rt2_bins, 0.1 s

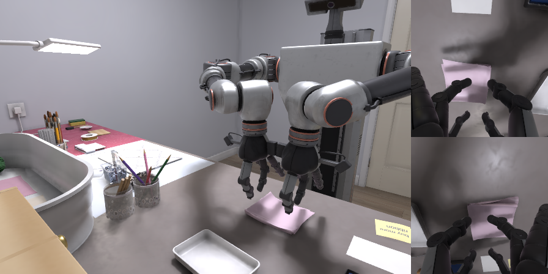R 630 29 69, -1 5 -100, -100 0 1, 28, tips 0 -24 145, 23 103 129, 0 22 147, -23 103 129. L 630 131 69, -1 -6 -100, 100 1 -1, 28, tips 0 24 145, 23 -102 129, 0 -22 146, -23 -103 129. Base. Camera 1150 335 373, -71 -65 -27, -67 74 -1

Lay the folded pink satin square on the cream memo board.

0 128 128 128 128 128 128 196 128 128 128 128 128 128 128 128 128 128 128 128 128 128 128 128 128 128 198 128 128 128 128 128 128 128 128 128 128 128 128 128 128 128
